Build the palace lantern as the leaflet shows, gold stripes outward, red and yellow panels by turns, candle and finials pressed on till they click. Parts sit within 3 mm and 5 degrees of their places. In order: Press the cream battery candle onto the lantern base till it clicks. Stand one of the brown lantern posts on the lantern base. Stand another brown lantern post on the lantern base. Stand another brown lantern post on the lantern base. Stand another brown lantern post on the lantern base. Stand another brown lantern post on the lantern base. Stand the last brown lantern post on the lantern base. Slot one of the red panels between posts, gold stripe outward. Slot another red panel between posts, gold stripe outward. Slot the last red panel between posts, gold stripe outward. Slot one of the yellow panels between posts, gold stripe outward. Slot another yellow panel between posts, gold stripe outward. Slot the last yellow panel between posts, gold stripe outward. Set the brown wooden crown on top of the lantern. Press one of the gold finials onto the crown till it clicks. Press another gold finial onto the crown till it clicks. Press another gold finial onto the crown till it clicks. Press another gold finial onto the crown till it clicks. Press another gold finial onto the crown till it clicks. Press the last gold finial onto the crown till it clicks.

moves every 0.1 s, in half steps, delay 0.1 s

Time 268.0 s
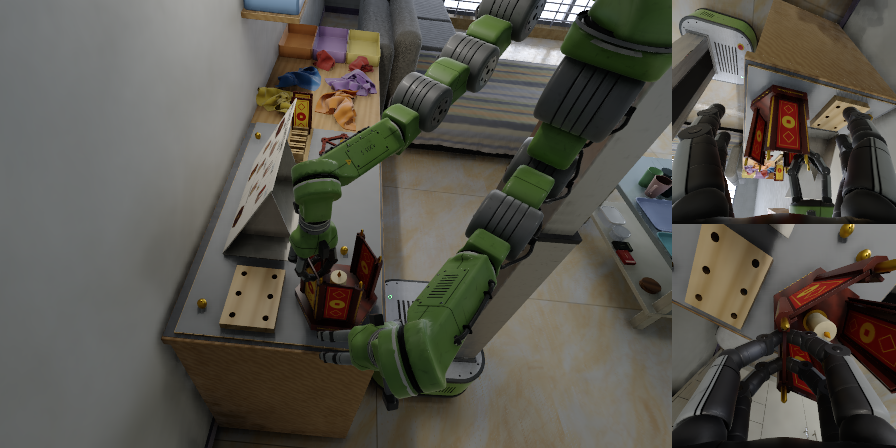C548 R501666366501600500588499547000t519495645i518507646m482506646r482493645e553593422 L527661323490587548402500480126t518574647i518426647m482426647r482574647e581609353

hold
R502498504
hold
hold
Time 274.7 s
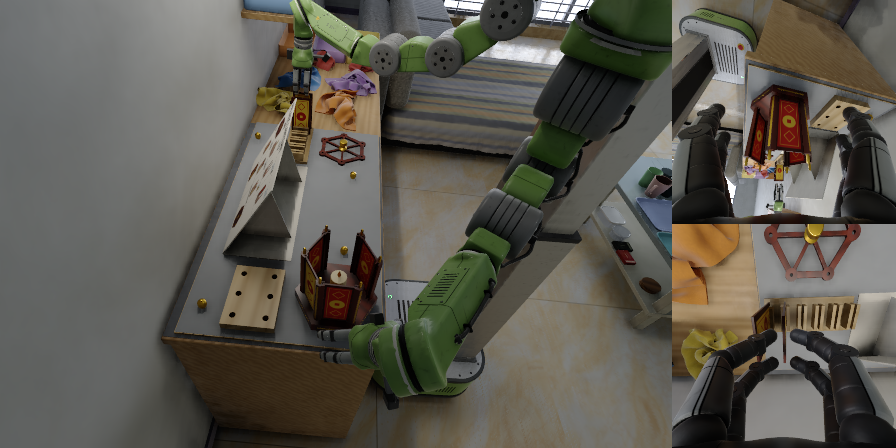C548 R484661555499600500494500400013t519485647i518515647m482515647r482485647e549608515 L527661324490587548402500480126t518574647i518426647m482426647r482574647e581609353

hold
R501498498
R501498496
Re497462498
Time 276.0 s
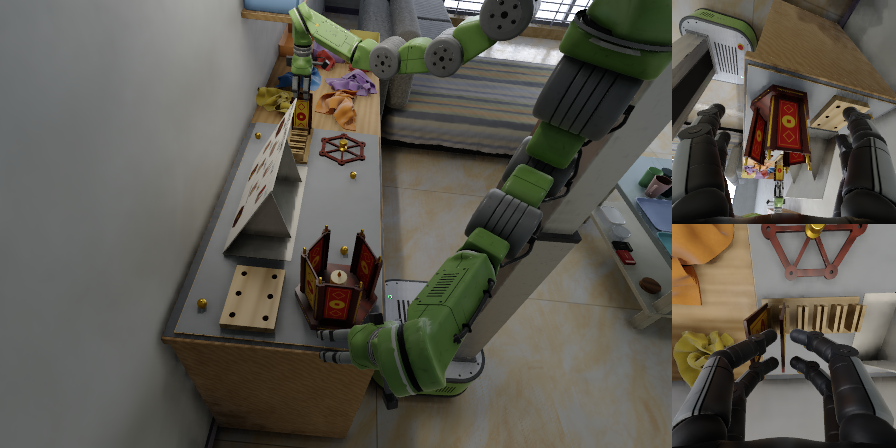C548 R484667554499600500494500400013t519485647i518515647m482515647r482485647e550611514 L526661324490587548402500480126t518574647i518426647m482426647r482574647e581609353

R502512497
R502506497
hold
hold
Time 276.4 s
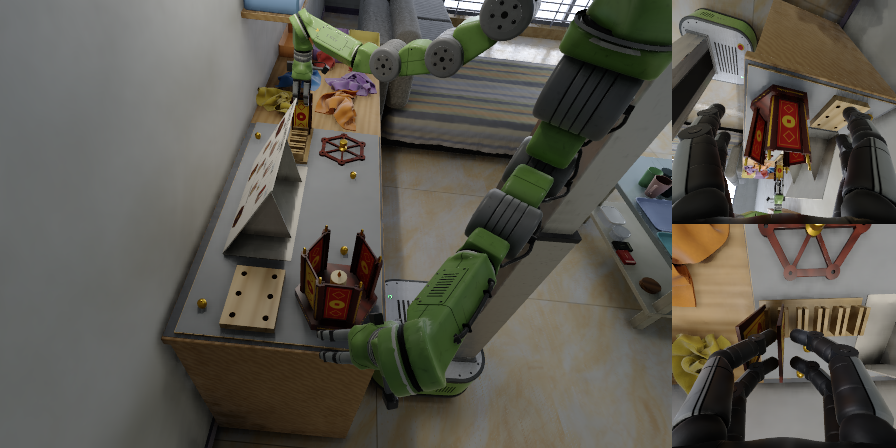C548 R484670554499600500494500400013t519485647i518515647m482515647r482485647e550612514 L526661324490587548402500480126t518574647i518426647m482426647r482574647e581609353

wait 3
R504496501
hold
R503498500
hold
hold
Rt500503500i500497500m500497500r500503500
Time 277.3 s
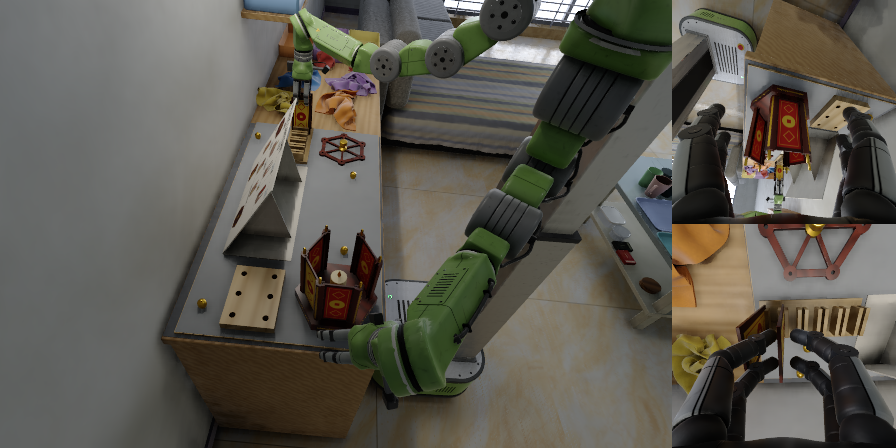C548 R485670554499600500494500400013t519485647i518515647m482515647r482485647e550612514 L526661324490587548402500480126t518574647i518426647m482426647r482574647e581609353

Rt500505500i500495500m500495500r500505500
Ri500495500m500495500r500505500
Rt500505500i500495500m500494500r500505500
Rt500505500i500495500m500494500r500505500
Rt500505500i500494500m500494500r500505500
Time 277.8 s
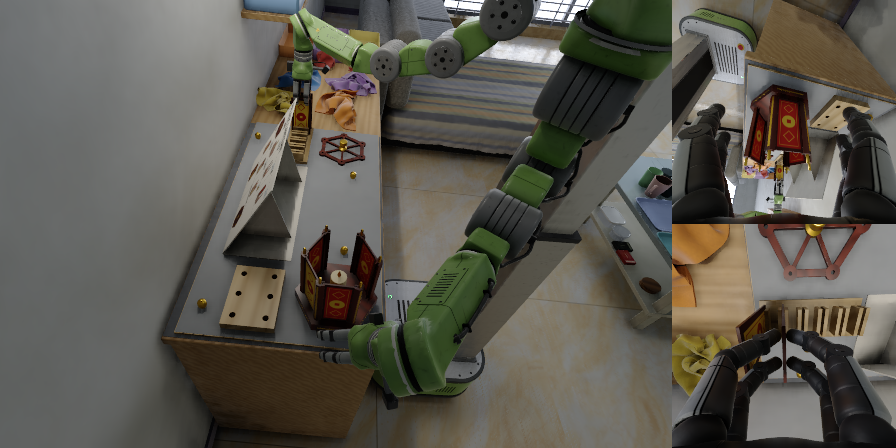C548 R485670554499600500494500400003t519491647i518510647m482510647r482490647e550612514 L526661324490587548402500480126t518574647i518426647m482426647r482574647e581609353

Rt500506497i500490495m500490495r500510495
Rt500518489i500473483m500472483r500527484
Rt499529480i500459468m500459468r500540469
Rt499531478i500458466m500457465r500543466
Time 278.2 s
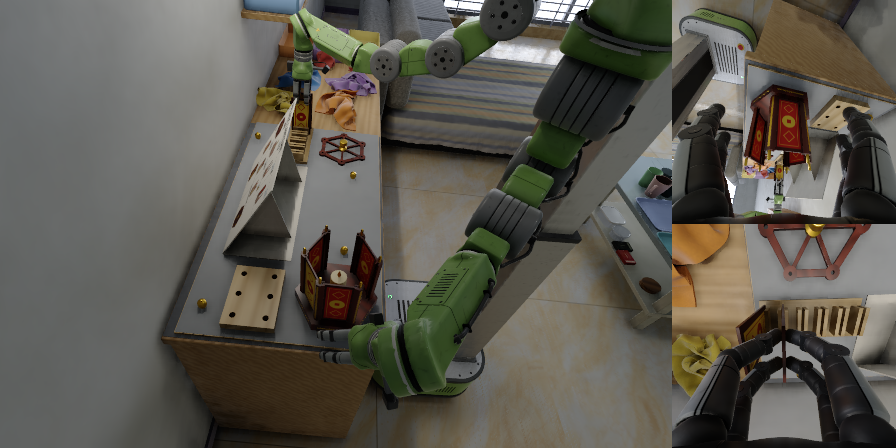C548 R485670554499600500494500400000t519493646i518507646m482507647r482493647e550612514 L526661324490587548402500480126t518574647i518426647m482426647r482574647e581609353

Rm500458466r500542466
hold
Rr500541467
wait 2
R503476500
R508454499
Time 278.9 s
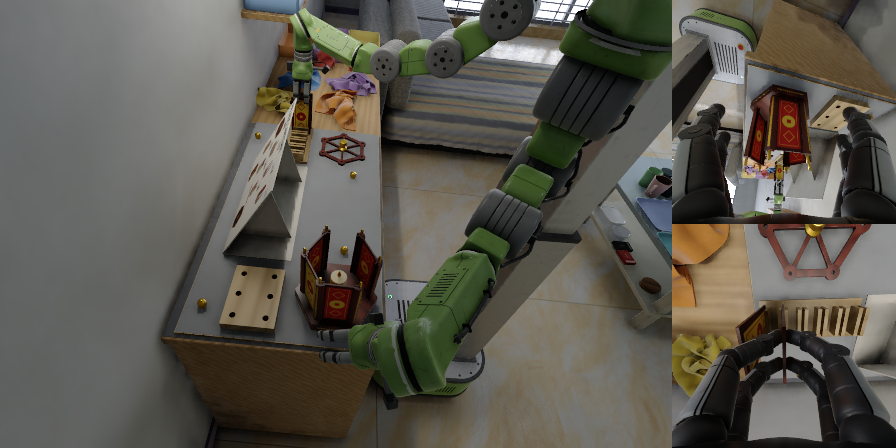C548 R485670554499600500494500400000t518494645i518507646m482507646r482494646e550612514 L526661324490587548402500480126t518574647i518426647m482426647r482574647e581609353

R527434498
R548430497
R572440496
R589460491
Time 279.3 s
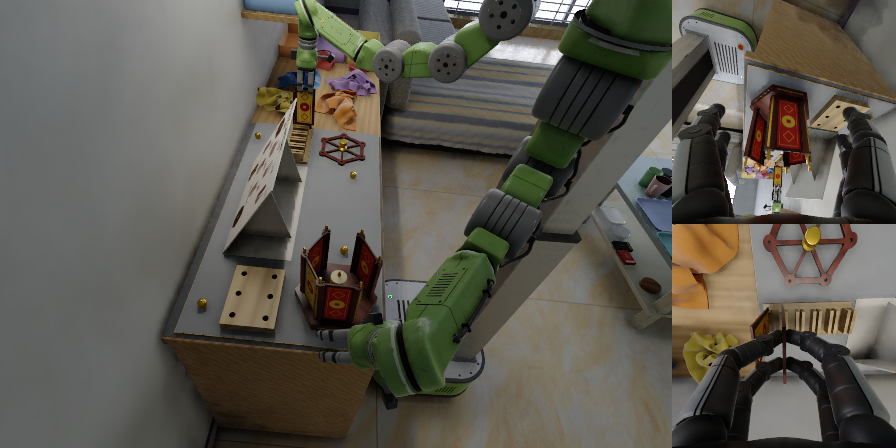C548 R489658554498600500494500400000t518494645i518507646m482507646r482494646e554612513 L526661324490587548402500480126t518574647i518426647m482426647r482574647e581609353

R593474482t500529480
R587480467500498497500
R554488438498494496500
R520496411498490496500
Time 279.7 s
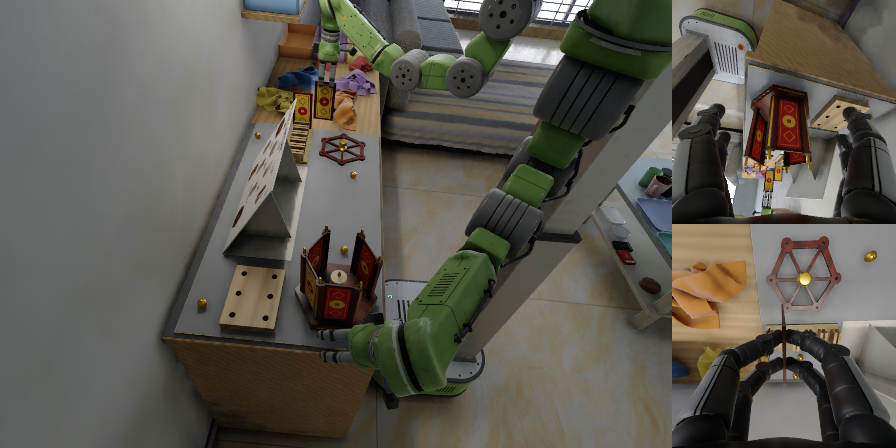C548 R508651550497600501494501400000t518494645i518507646m482506646r482494646e567616507 L527661324490587548402500480126t518574647i518426647m482426647r482574647e581609353

R498498399498488496500
R492496397500490497500
R494500398498490499500
R500504398498490499500
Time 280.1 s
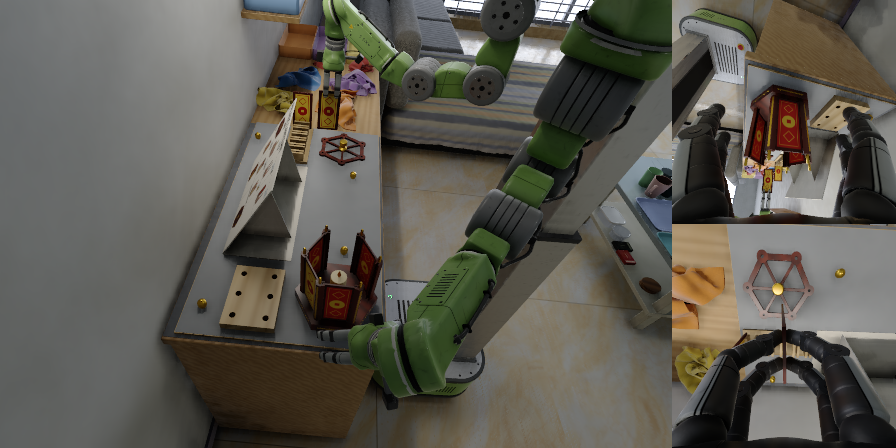C548 R509650530499600501501501400000t518494645i518507646m482506646r482494646e573616497 L526661324490587548402500480126t518574647i518426647m482426647r482574647e581609352

R503502400498488499500
R502498402498488499500
R502498402497490498500
R500500400498490499500
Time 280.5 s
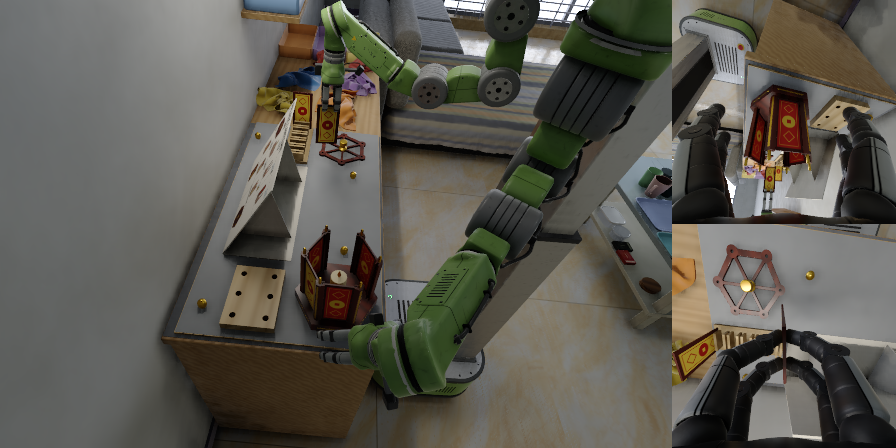C548 R509650509499600501509501400000t518494645i518507646m482506646r482494646e577617488 L527661324490587548402500480126t518574647i518426647m482426647r482574647e581609353

R500500398497490500500
R500496398497490500500
R498490399498488499500
R496486399498484499500
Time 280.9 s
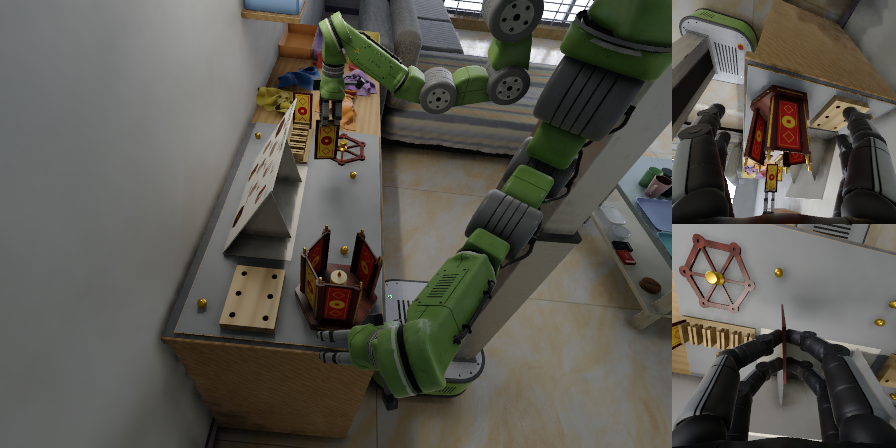C548 R508650487499600500516501401000t518494645i518507646m482506646r482494646e580616481 L526661324490587548402500480126t518574647i518426647m482426647r482574647e581609352

R494482401497482500500
R496478402497480500500
R498472403497478500500
R499470405497476500500
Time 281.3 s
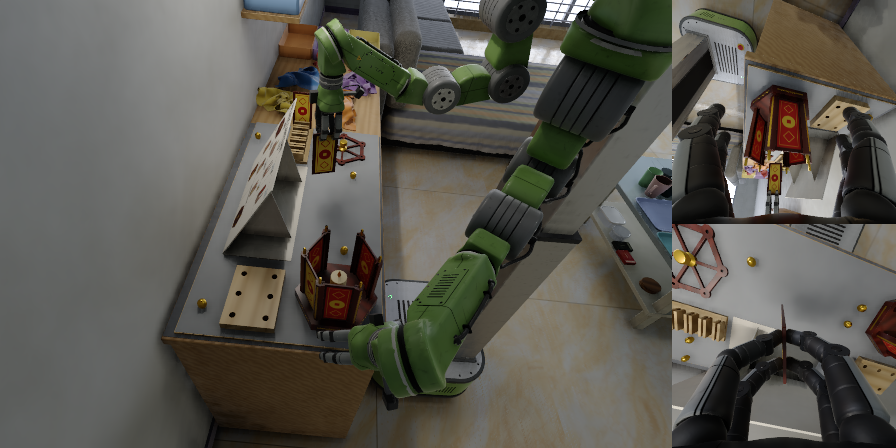C548 R507647465500600500529500404000t518494645i518507646m482506646r482494646e578612475 L526661323490587548402500480126t518574647i518426647m482426647r482574647e581609353

R496470405499476502500
R495470404499476502500
R496470402498476499500
R498468406497478500500
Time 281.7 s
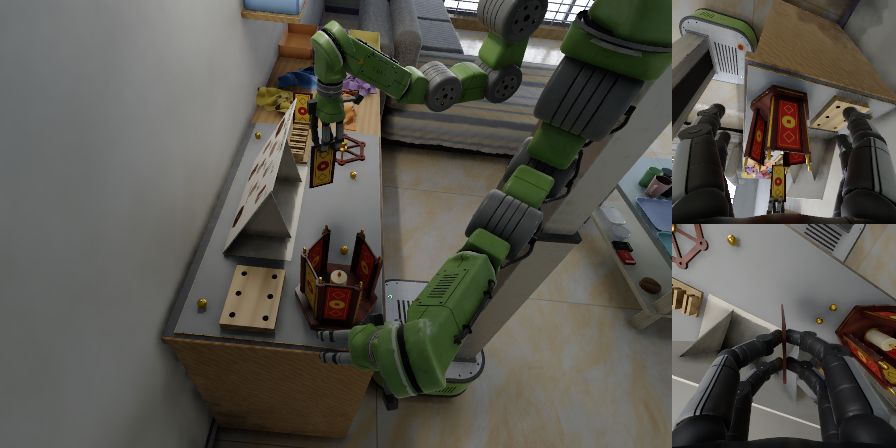C548 R506641444500600500545501411000t518494645i518507646m482506646r482494646e573606467 L527661323490587548402500480126t518574647i518426647m482426647r482574647e581609353

R500454410499478502500
R504442414499476502500
R505436420497476500500
R506440425497476500500
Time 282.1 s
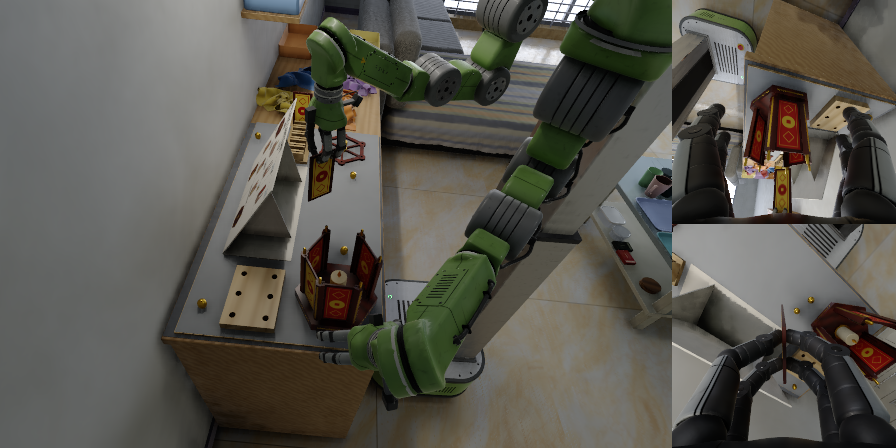C548 R505632424500600501560501420000t518494645i518507646m482506646r482494646e568597458 L526661323490587548402500480126t518574647i518426647m482426647r482574647e581609353

R515448423497478500500
R528462417499480502500
R543482414499484502500
R554494413499486502500e515488458
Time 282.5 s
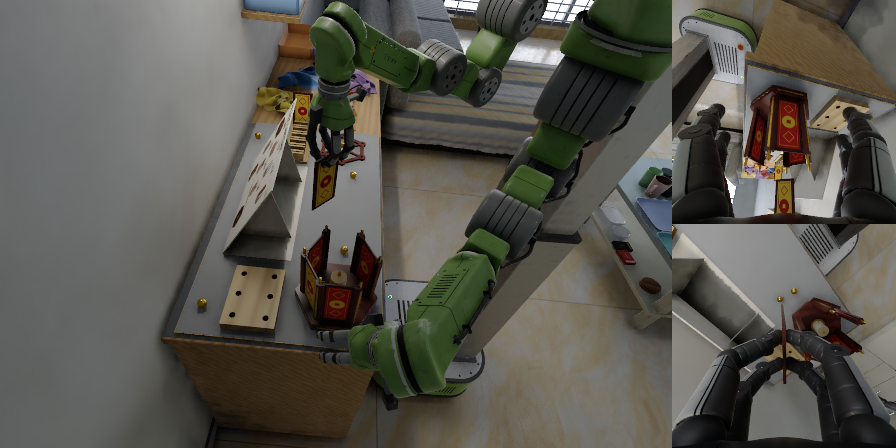C548 R508621406500600500572500431000t518494645i518507646m482506646r482494646e566586449 L526661323490587548402500480126t518574647i518426647m482426647r482574647e581609353

R557498415497488500500e516490457
R556496417497488500500e514494457
R555500418498488499500
R553500417498490499500
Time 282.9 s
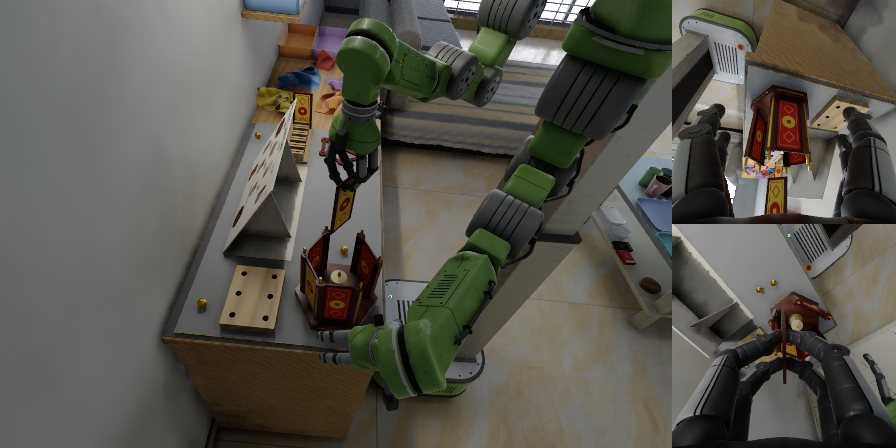C548 R519621387500600500579500438000t518494645i518507646m482506646r482494646e569584440 L527661323490587548402500480126t518574647i518426647m482426647r482574647e581608353

R553504417499492502500e513498449
R552506419499494502500t501529481i499458466m499458466r499541468e514496450
R545506434497496500500
R533502455
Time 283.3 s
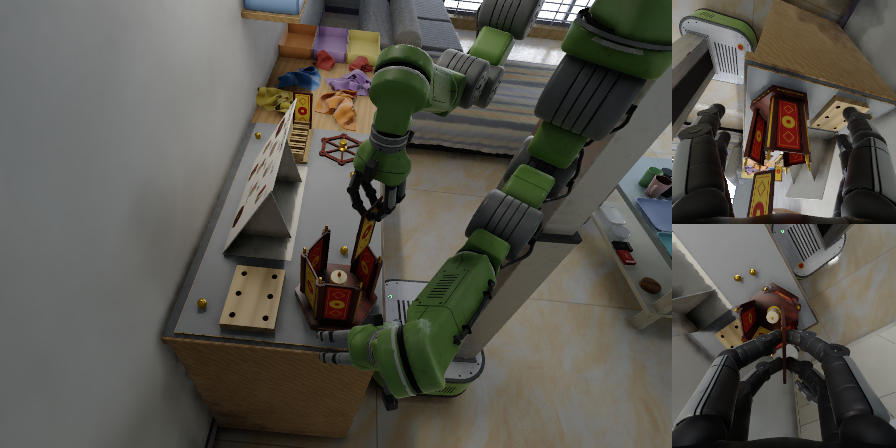C548 R530622369500600501583500444000t519494645i518507646m482506646r482494646e572583429 L526661323490587548402500480126t518574647i518426647m482426647r482574647e581609353

R516500480
R505498497
hold
hold
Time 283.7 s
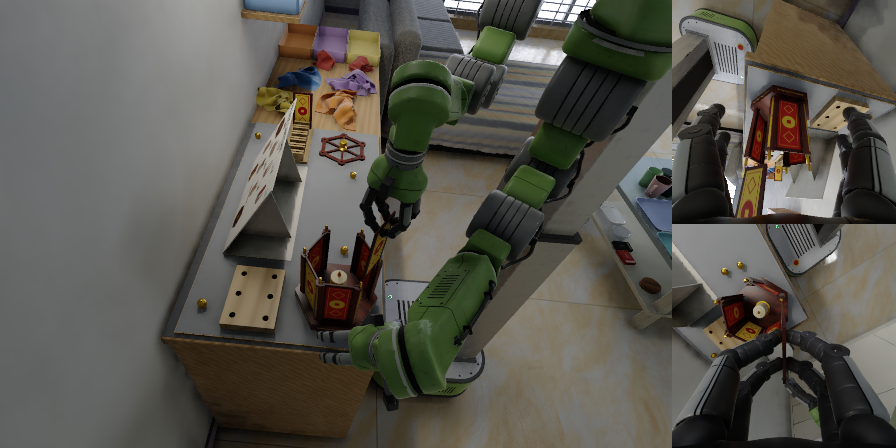C548 R534622362500600500583500444000t519494645i518507646m482506646r482494646e573583425 L527661323490587548402500480126t518574647i518426647m482426647r482574647e581609353

hold
hold
R505500504500498500500
R503500505
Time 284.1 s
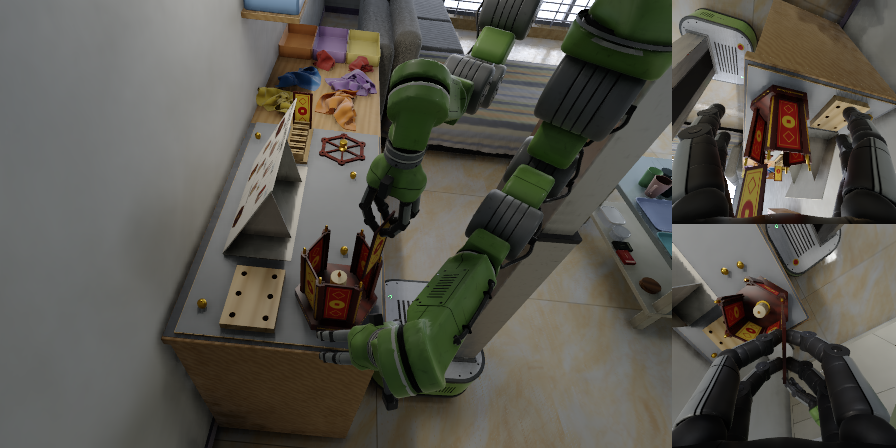C548 R534622363500600499583500444000t519494645i518507646m482506646r482494646e573583425 L526661323490587548402500480126t518574647i518426647m482426647r482574647e581609353

hold
hold
hold
hold
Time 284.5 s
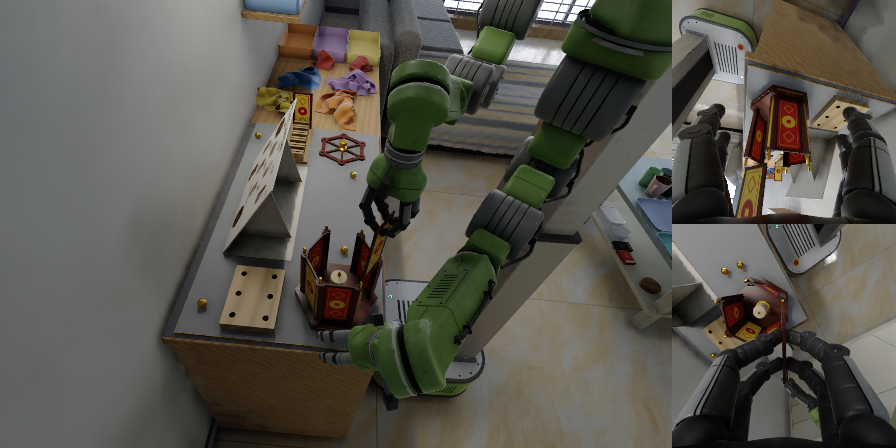C548 R534622363500600499583500445000t519494645i518507646m482506646r482494646e573584425 L526661323490587548402500480126t518574647i518426647m482426647r482574647e581609353

R502498504498500499500
R501498506498498499500
R499504507497498498500
R499510507497498498500
R499516507
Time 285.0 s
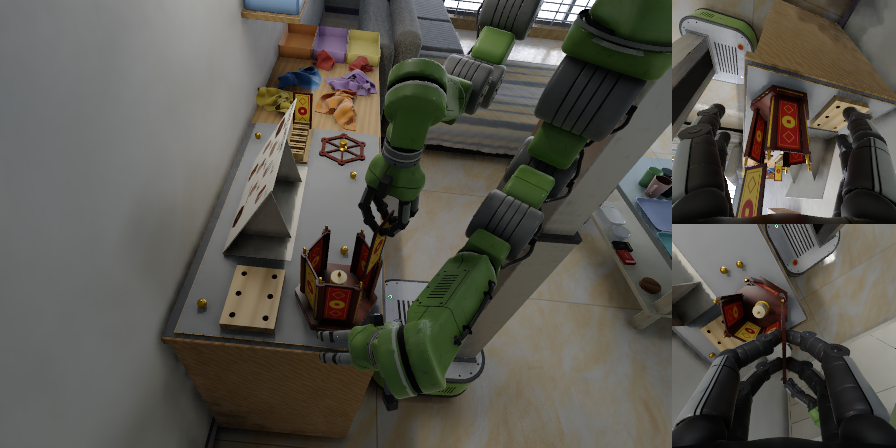C548 R533623363501600498584498446000t519494645i518507646m482506646r482494646e572584426 L526661323490587548402500480126t518574647i518426647m482426647r482574647e581609353

R502518504
R503516502e503506502 Le497502498
R504510501e503500502
R503504502e502500501
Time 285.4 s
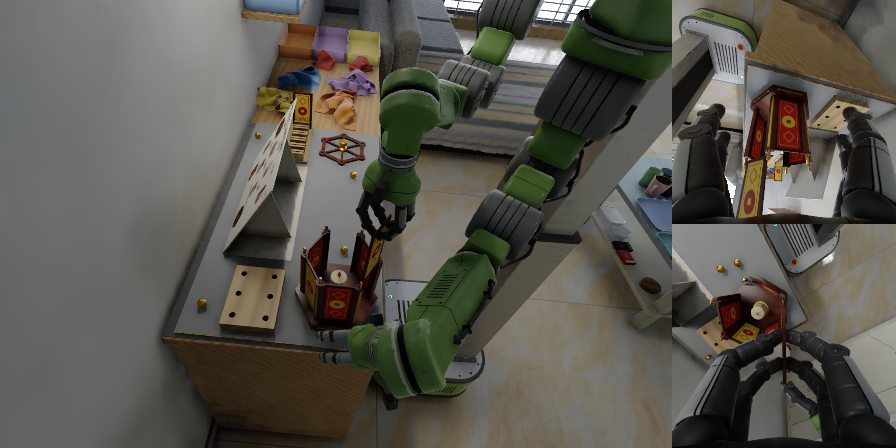C548 R533627364502600498584497446000t519494645i518507646m482506646r482494646e572587426 L526661323490587548402500480126t518574647i518426647m482426647r482574647e581609353

hold
hold
R503498502
hold
R504498501499500502500
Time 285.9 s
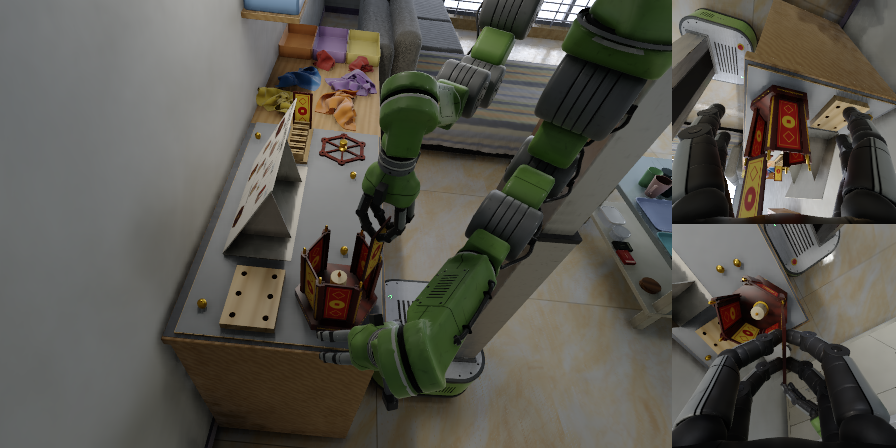C548 R533627364502600498584497446000t519494645i518507646m482506646r482494646e572587427 L526661323490587548402500480126t518574647i518426647m482426647r482574647e581609353

hold
R504500501
R503500502
R503502502
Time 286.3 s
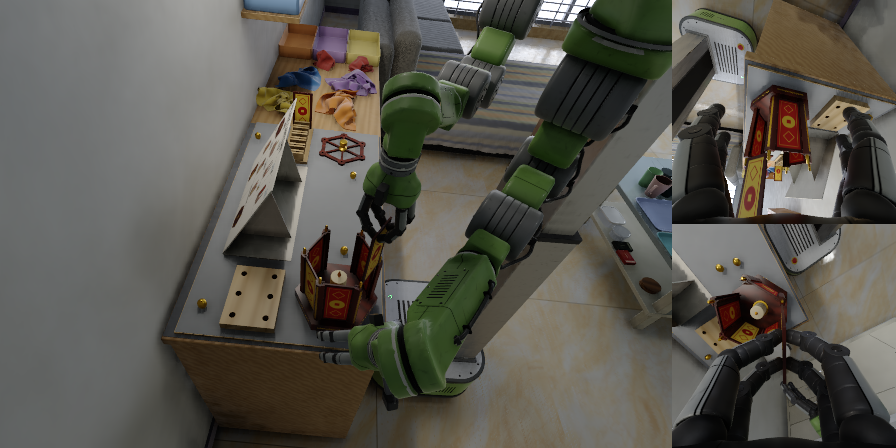C548 R533628363501600497584497446000t519494645i518507646m482506646r482494646e573587427 L526661323490587548402500480126t518574647i518426647m482426647r482574647e581609353

hold
R502500501
R502500501
hold
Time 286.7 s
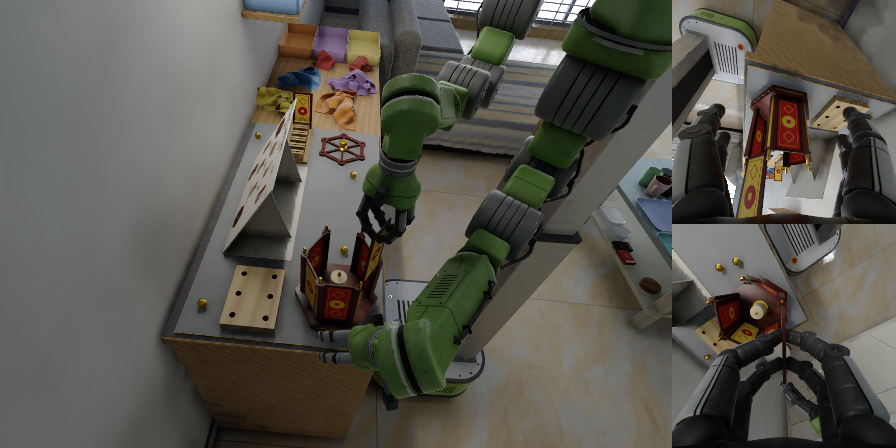C548 R533628363501600497584497446000t519494645i518507646m482506646r482494646e573588427 L526661323490587548402500480126t518574647i518426647m482426647r482574647e581609353

R503502502
hold
R502502504
R502498504
hold
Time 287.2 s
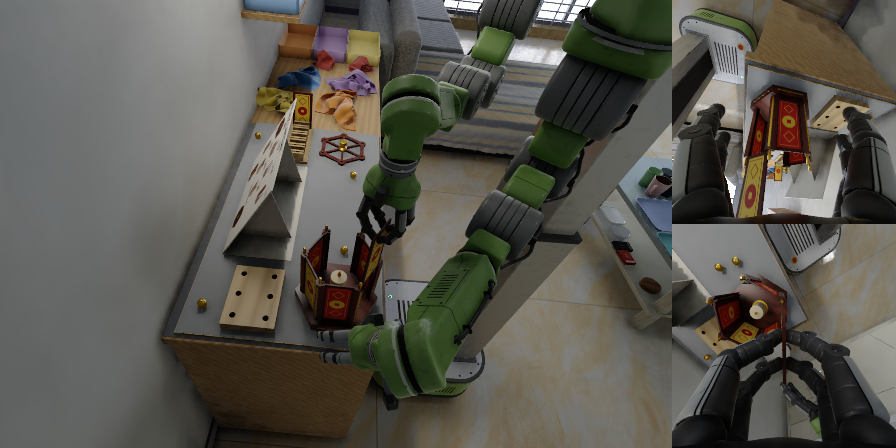C548 R533628363501600497584497446000t519494645i518507646m482506646r482494645e573588427 L527661324490587548402500480126t518574647i518426647m482426647r482574647e581609353

R502498501
hold
hold
hold
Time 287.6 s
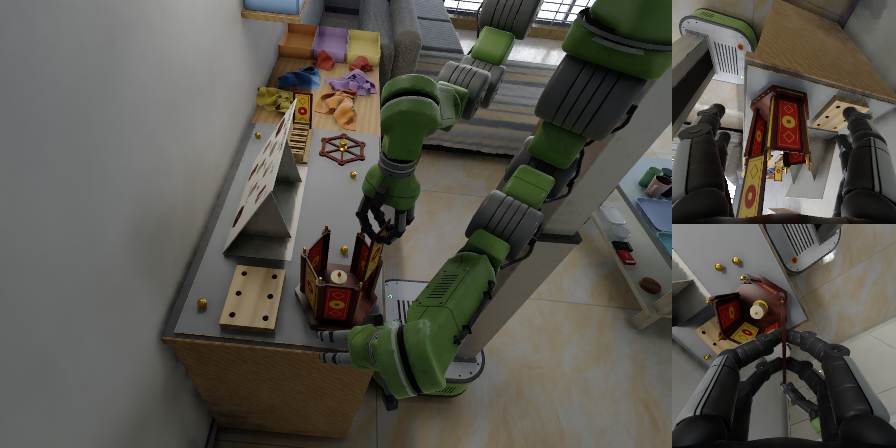C548 R533628363501600497584497446000t519494645i518507646m482506646r482494646e573588427 L526661323490587548402500480126t518574647i518426647m482426647r482574647e581609353

hold
R505500507t499528481i500457465m500458465
hold
R505500504
hold
R503502502
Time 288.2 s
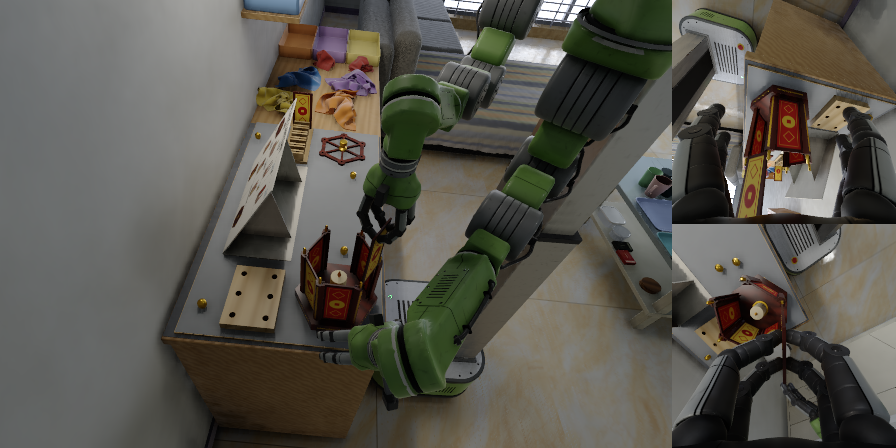C548 R534628364501600497584497446000t518494645i518507646m482506646r482494645e573588427 L526661323490587548402500480126t518574647i518426647m482426647r482574647e581609353

hold
R503498502
hold
hold
hold
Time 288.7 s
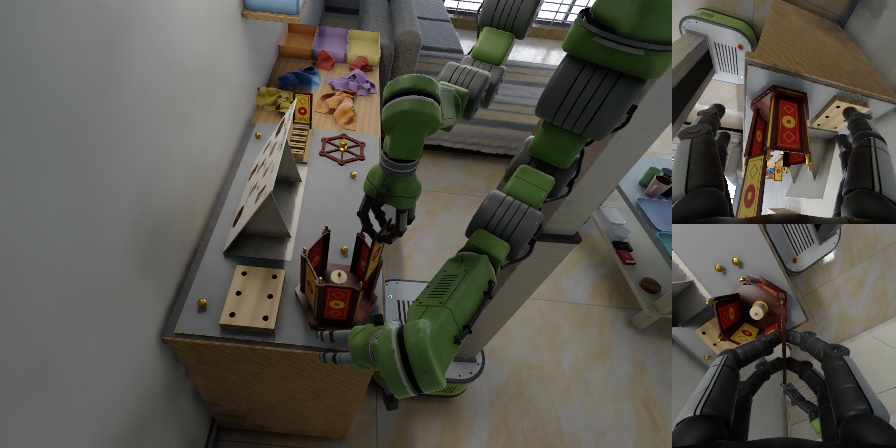C548 R534628364501600497584497446000t518494645i518507646m482506646r482494646e573588427 L526661323490587548402500480126t518574647i518426647m482426647r482574647e581609353

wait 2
R502496504
R502494504
R500494503501498498500
hold
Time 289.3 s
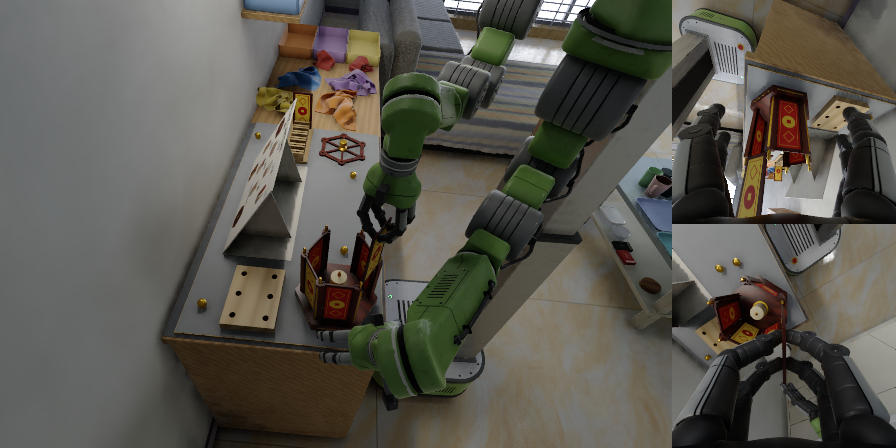C548 R534628364501600497584497446000t518494645i518507646m482506646r482494646e573588427 L526661323490587548402500480126t518574647i518426647m482426647r482574647e581609353

R503496502
hold
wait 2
R503500502
R504502501
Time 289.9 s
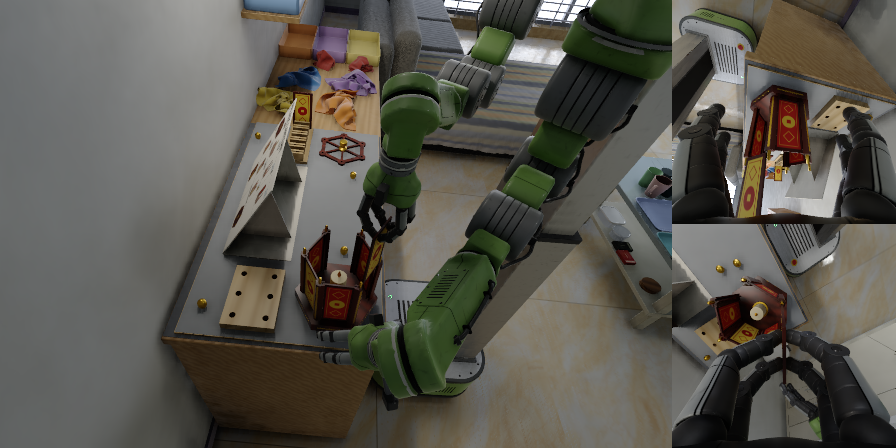C548 R534627364502600498585497447000t518494645i518507646m482506646r482494646e573587427 L526661323490587548402500480126t518574647i518426647m482426647r482574647e581609353

hold
hold
hold
R503500502
hold
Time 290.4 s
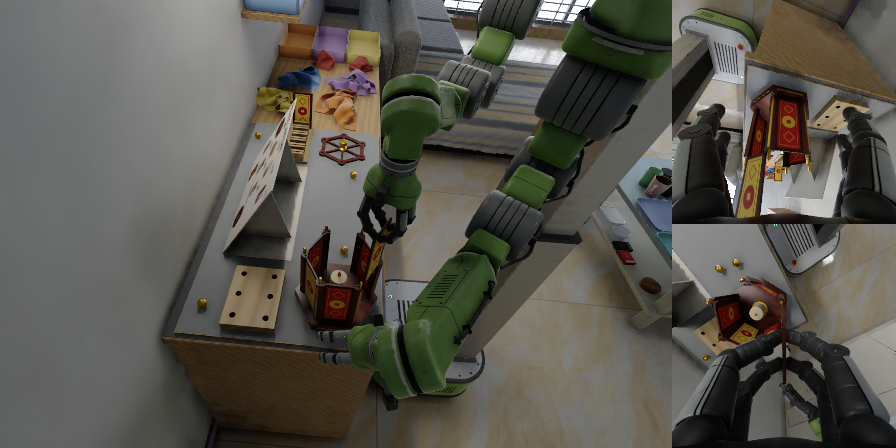C548 R534628364502600498585497447000t518494645i518507646m482506646r482494646e573587427 L526661323490587548402500480126t518574647i518426647m482426647r482574647e581609353

R503500502
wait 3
R500500503
hold
hold
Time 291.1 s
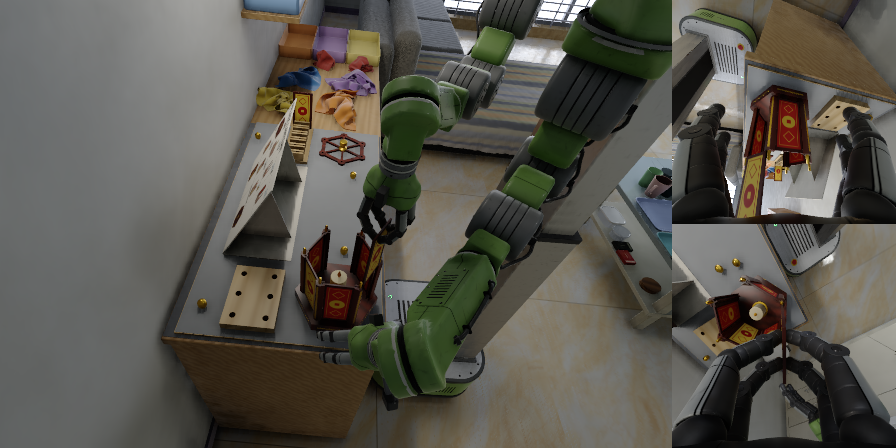C548 R534629363502600498585497447000t518494645i518507646m482506646r482494646e573587427 L526661323490587548402500480126t518574647i518426647m482426647r482574647e581609353

R503500502t501528481i499457464m499458465r499540469
R503502502
hold
R503500502
R503500502
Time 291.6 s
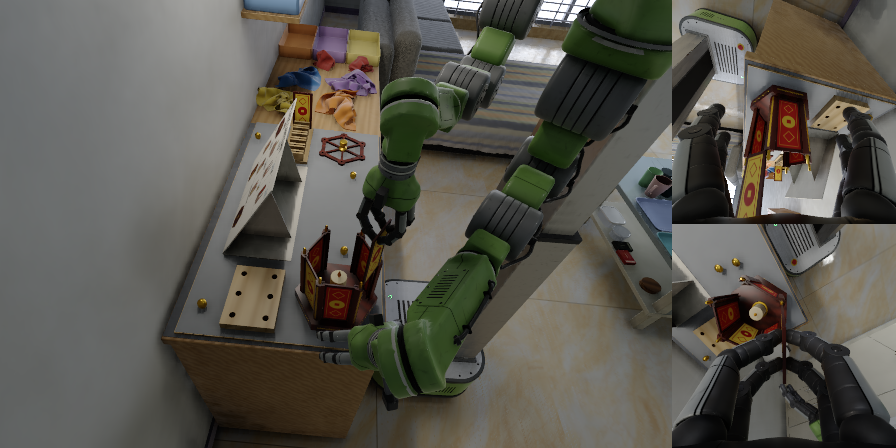C548 R534629363502600498585497447000t519494645i518507646m482506646r482493646e573588427 L526661323490587548402500480126t518574647i518426647m482426647r482574647e581609353

hold
R503500502
R502502504
hold
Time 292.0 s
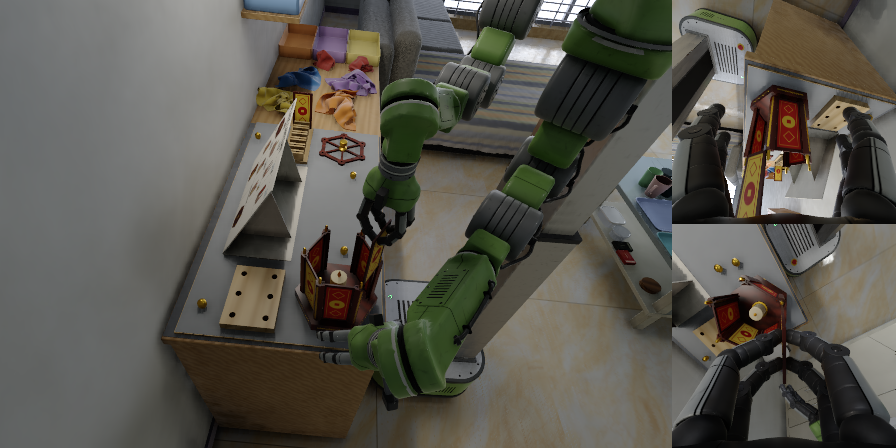C548 R534629363502600498585497447000t519494645i518507646m482506646r482493646e573588427 L526661323490587548402500480126t518574647i518426647m482426647r482574647e581609353

R502502501
R502502501
R504504501
R503506502
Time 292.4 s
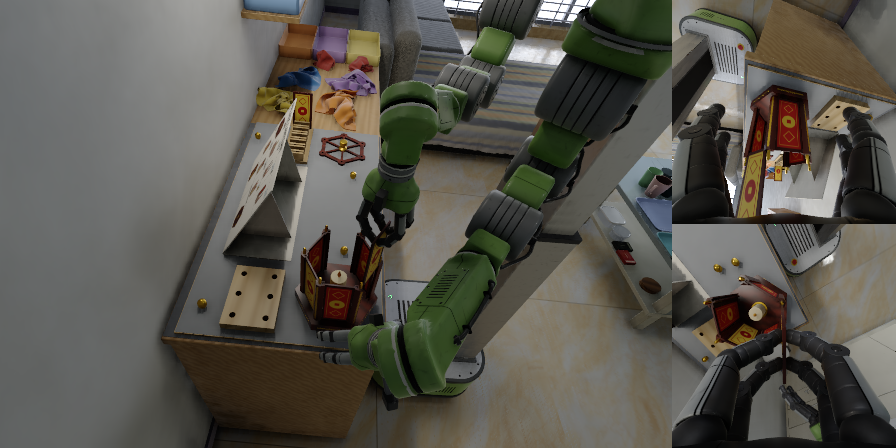C548 R534630363502600498585497447000t519494645i518507646m482506646r482493646e573589426 L526661323490587548402500480126t518574647i518426647m482426647r482574647e581609353

R505506504
R503506505
R503506502
R503504502
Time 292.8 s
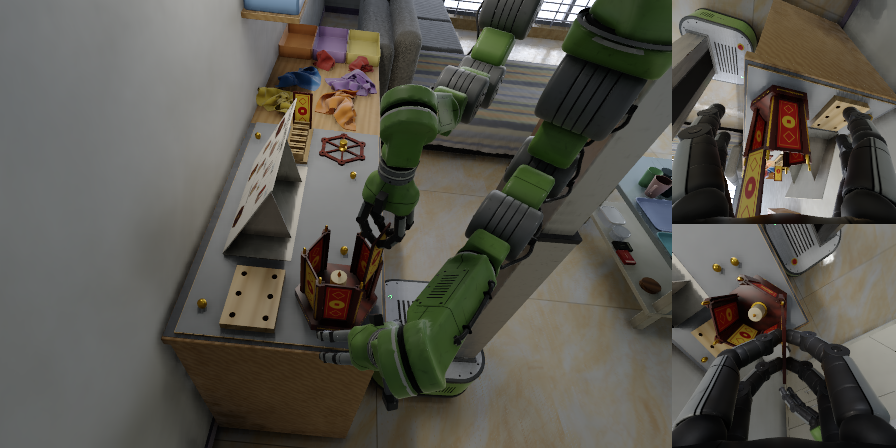C548 R534632363502600498585497447000t519494645i518507646m482506646r482493646e573590427 L526661323490587548402500480126t518574647i518426647m482426647r482574647e581609353

R503500502
hold
hold
R503500502t499529479i500458466m500459466r500541467
R503506502
